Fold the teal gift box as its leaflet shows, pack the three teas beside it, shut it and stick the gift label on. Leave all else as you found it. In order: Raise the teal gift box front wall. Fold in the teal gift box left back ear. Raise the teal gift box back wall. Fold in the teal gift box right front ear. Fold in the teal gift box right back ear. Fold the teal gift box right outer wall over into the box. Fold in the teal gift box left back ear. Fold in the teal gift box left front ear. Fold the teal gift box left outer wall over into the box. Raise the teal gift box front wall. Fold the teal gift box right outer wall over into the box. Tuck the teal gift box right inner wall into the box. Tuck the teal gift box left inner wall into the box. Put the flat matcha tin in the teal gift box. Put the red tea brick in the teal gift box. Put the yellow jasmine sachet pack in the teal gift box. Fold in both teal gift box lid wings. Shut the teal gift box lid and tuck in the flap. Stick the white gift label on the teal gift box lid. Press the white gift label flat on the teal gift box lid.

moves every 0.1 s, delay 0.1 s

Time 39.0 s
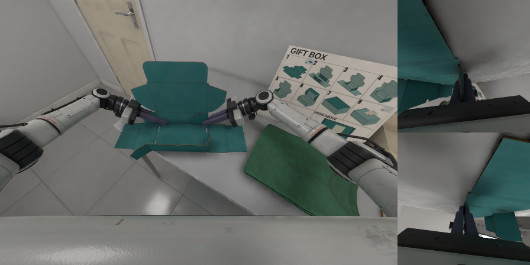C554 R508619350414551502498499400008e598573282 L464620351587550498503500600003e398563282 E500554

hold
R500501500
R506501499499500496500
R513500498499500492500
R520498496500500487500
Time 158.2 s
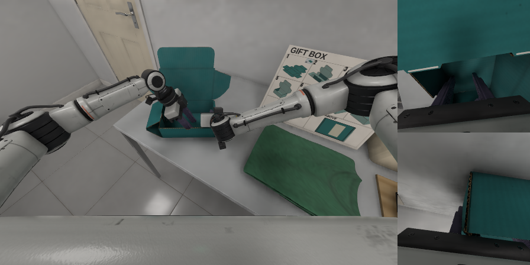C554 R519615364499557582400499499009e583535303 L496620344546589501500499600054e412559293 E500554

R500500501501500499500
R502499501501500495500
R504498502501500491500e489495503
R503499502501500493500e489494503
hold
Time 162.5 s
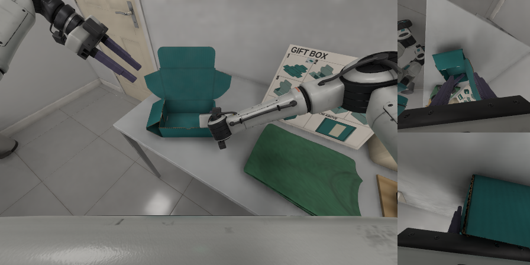C554 R520616363503559581400507499013e580533303 L446566365562578505500493600060e399535291 E500554

L513517511
L516522505e500510500
L516521504e499509499
L516521503
L515521502
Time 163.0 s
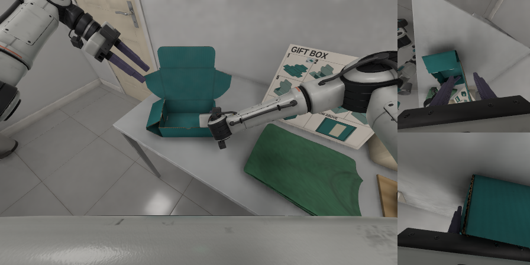C554 R520616363503559581400507499013e580533303 L451573371562579506499493600060e406536295 E500554

L510514502
hold
hold
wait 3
L500502502
L500502503
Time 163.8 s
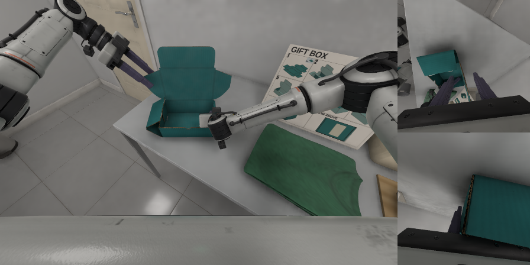C554 R520616363503559581400507499013e580533303 L455579371562579506499493600060e406539295 E500554

hold
hold
hold
R503506503 L500501497498500500500
R502502503 L500500493496500500500
R502498503 L500500492495500500500
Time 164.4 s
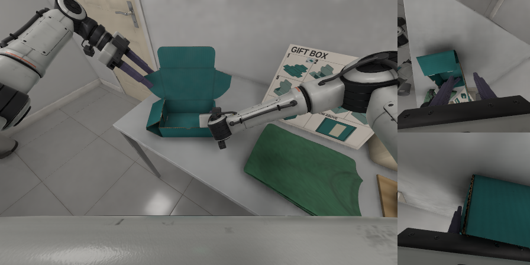C554 R520616363503559581400507499013e580533303 L455579371562579505499494600060e406539295 E500554

R501495503 L501499493496500500500
R500496501 L501500495
L500500498499500500500
R500500500501500499500
L500501500500500500460
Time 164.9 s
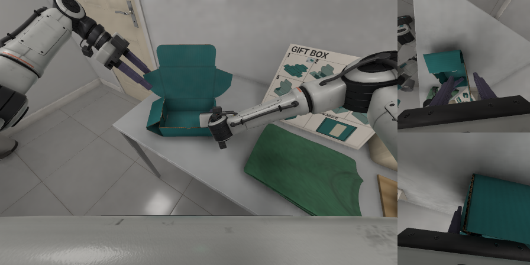C554 R520614363503556583400507499013e580533302 L455578367562579501499500600060e406539294 E500554

L500501500500500500460
L500501500500500500460
L500500500500500500460
L500500500500500500468
hold
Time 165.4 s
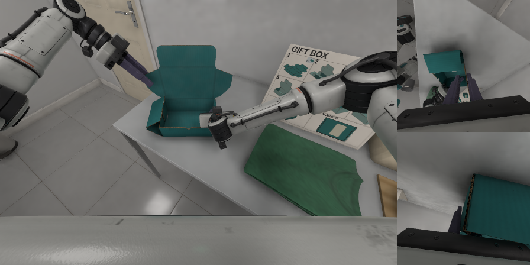C554 R520614363503556583400507499013e580533302 L455579367562579501499500600020e406539294 E500554

hold
hold
hold
hold
hold
hold
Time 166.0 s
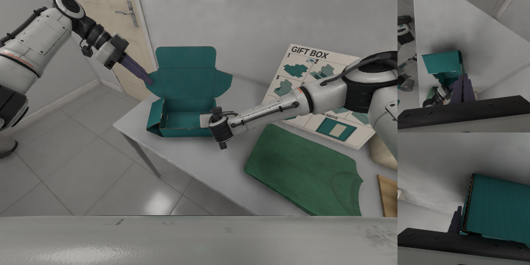C554 R520614363502556583400507498014e581533302 L455578367562579501499499600002e406539294 E500554

R500501501 L500503499498501500500
R500503501 L500506498496501500500
L501508498494501500500
R501503501 L501509497494501500500
hold
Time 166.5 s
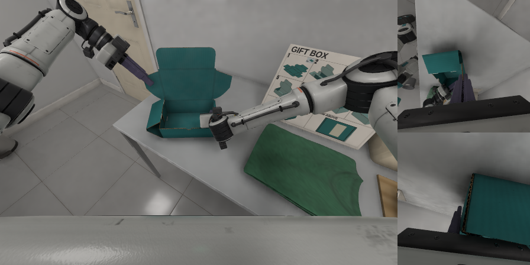C554 R520615363502558582400507497014e581533302 L455580368562579498499503600002e408538296 E500554

L502505496497501500500
R501501502
hold
hold
R501501502502501499515
R501501502502501499505
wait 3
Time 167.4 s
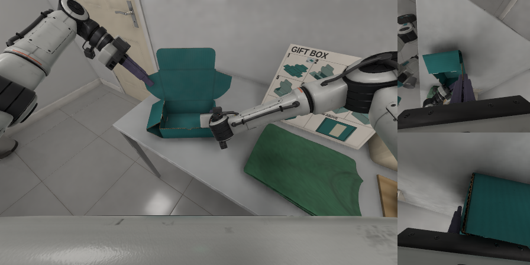C554 R520615363502558582400507497013e581533302 L455580368562579498498504600002e409538297 E500554

R501502501502501499497
hold
hold
R500502500501501500497
R500499500
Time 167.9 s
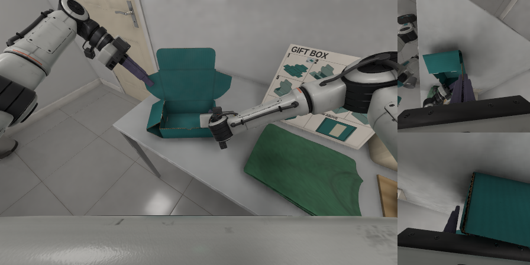C554 R520615363503557582400508498025e581533302 L455580368562579497498505600002e410538297 E500554

R500498499
L501504498
R500500500501500500497
hold
hold
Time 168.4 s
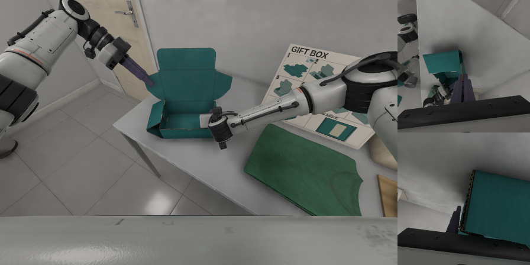C554 R520614363503556583400508499018e581533302 L455580367562579496499505600002e410538297 E500554

hold
hold
hold
R500500500
hold
R500499500
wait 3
R498503499500500503497e500499500
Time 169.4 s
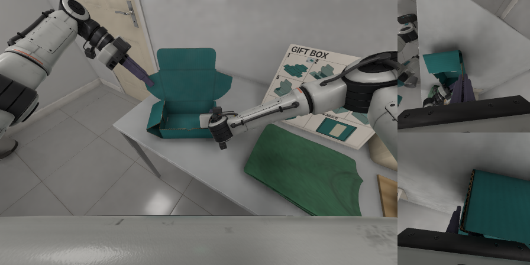C554 R520614363503556583400508499018e581533302 L455580367562578496499505600002e410538297 E500554

R497506499500499505508
R498509499500499504500
R500511499
R500513500
R500515500
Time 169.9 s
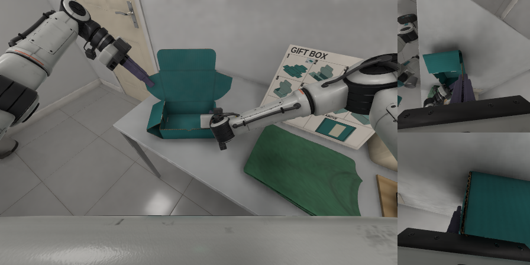C554 R519616363500557582400502498016e582534302 L455581367562579497499505600002e410538297 E500554

hold
R501513500
R501512501504500499503
hold
R502511501505500499497
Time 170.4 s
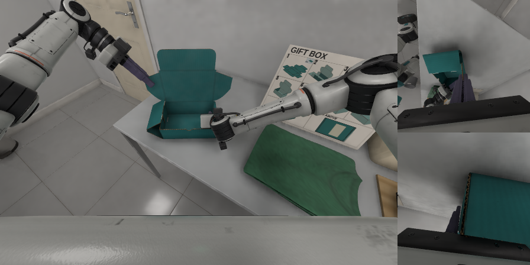C554 R519617363499560580400502497020e582534302 L455581368562579497499505600002e410538297 E500554

hold
hold
R502511501505500499496
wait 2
L500504496
L500504493
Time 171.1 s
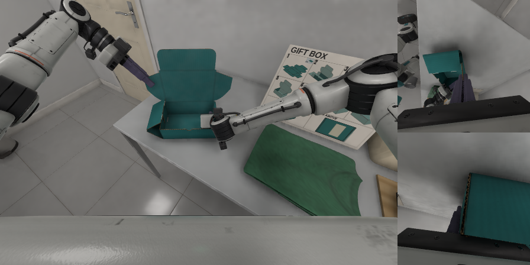C554 R519617363499560580400502497016e582534302 L455581367562579497499505600002e410538297 E500554

L500504492
L501504492
R502510502
hold
hold
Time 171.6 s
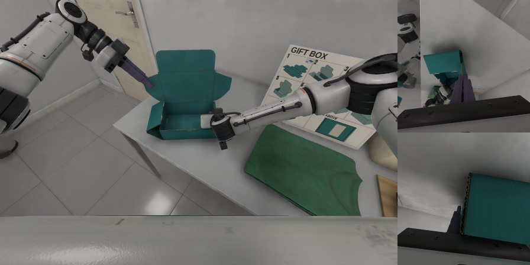C554 R519617362498560580400502496016e583534302 L455581365562579498498504600002e405540294 E500554

R500509501505500501500
R499509501505499503484
R499509501
hold
R498509500
hold
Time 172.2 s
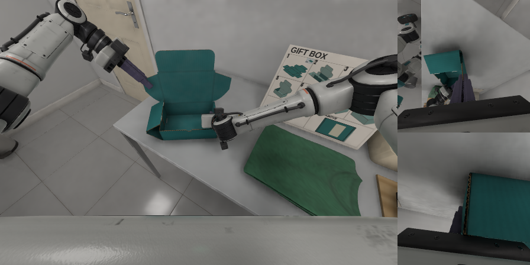C554 R519616362496560580400499496009e584534302 L454581365562579497498505600002e405540295 E500554

hold
L504505498498501500534
hold
hold
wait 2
L500500501
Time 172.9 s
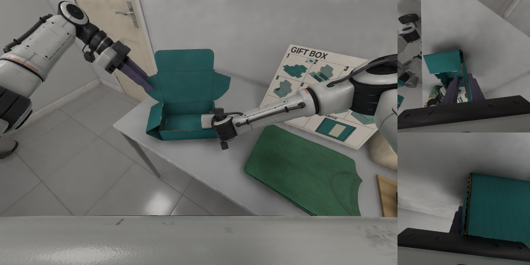C554 R518616362495560580400499495009e584534302 L455582364562579496499506600036e406541295 E500554

L492490500
L476474499
L470474494495494500500
L476490486487484500500
L484503481481476499503
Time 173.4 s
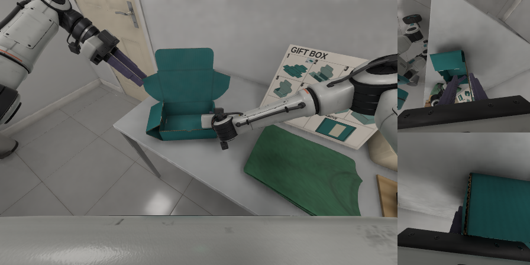C554 R518616362495560580400499495009e584534302 L447573362562578496496509599036e403536294 E500554

L488508480479473499500e470509478
L491511481478472499510
L494513483477471499500
L497516485477471499517
L500519487477471498500
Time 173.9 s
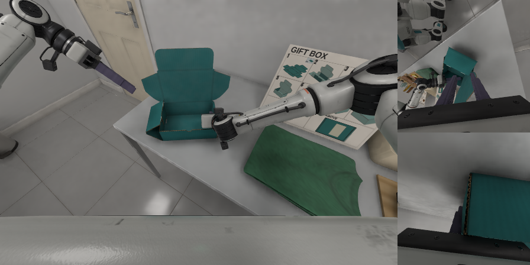C554 R518616362495560580400499494009e584534302 L442577352565576498450544574046e389542282 E500554

L502521489477471498505
L504522491477471499500
L507525493479473499500
L510529495482478499500
L512533498488486494500e498511493
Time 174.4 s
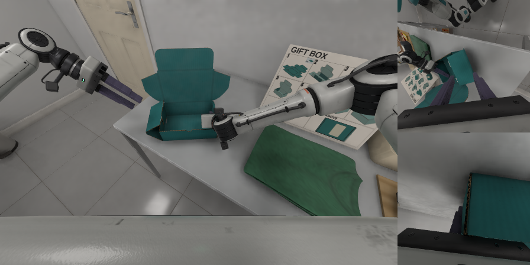C554 R518616362495560580400499494009e584534302 L444588346566575503426565514058e381547273 E500554

L512537500495494485500
L512532501499498484503
L517519502
R500509501505501501500 L520506503501500498494
L517500502
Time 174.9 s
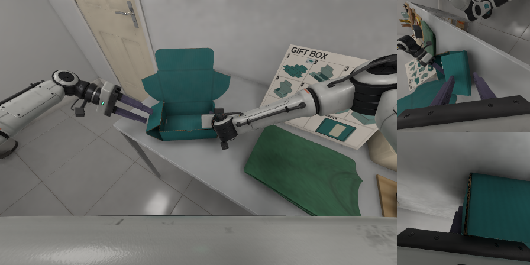C554 R519616362495560580400499494009e585534302 L452603345578562504438579497058e383556270 E500554

L514495501
L514491501
L518494502500500501500
L523502502500500503500
L522508501499501512500
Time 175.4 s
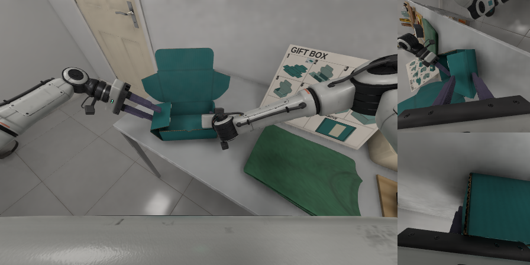C554 R518616362495560580400499494009e585534302 L461600346578562504438578498052e384556272 E500554

L516508500498501525500
L509508500498500534500e519471530
L505508501499500537500e529468536
L503509501499500538500
L501510502498500539500
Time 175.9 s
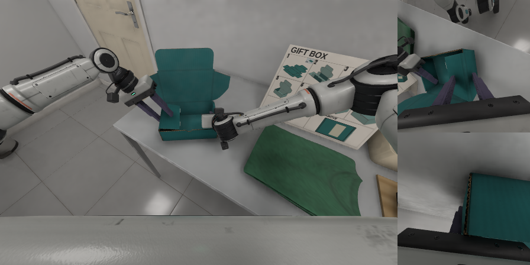C554 R518616362495560580400499494009e585534302 L468605346540591502409541497052e394546286 E500554

L499511502499500530494
L497513502500500514500
L496513501
L497508500499500500504
R500509501505501500500
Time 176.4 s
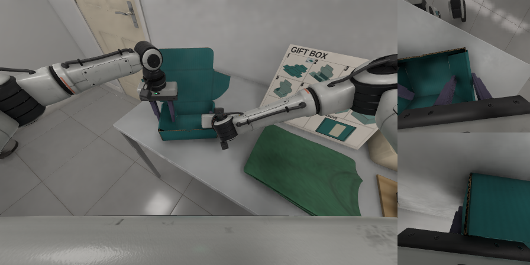C554 R519616362495560580400499495009e585534302 L468611346500600501400500496046e410540297 E500554

L500501501500500500500
L500501501
hold
hold
L499507499500499500492
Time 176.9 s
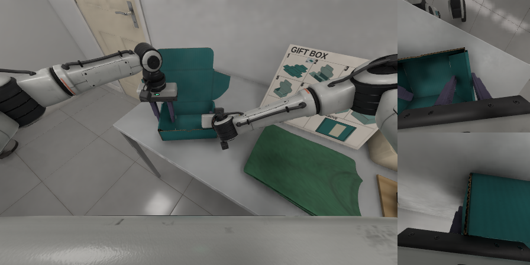C554 R518616362495560580400499494009e585534302 L467611346500600501400500496046e410541297 E500554

L497513499502498500490
L495513505511499501485
L494508512522500502480
L495504516528500502500
L496502518531500501497e478503486
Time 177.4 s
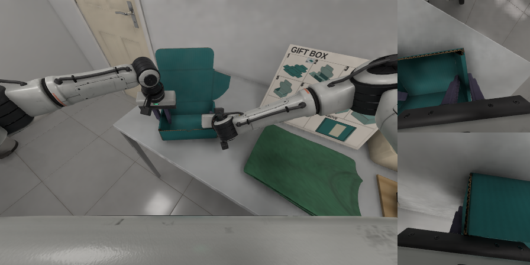C554 R519616362495560580400499495009e585534302 L465616349497597524400499494026e404543294 E500554

L497500519532500501500
L498498519533500502497
L497497518534500502500
L497497516532500503492
L495499510520501506500
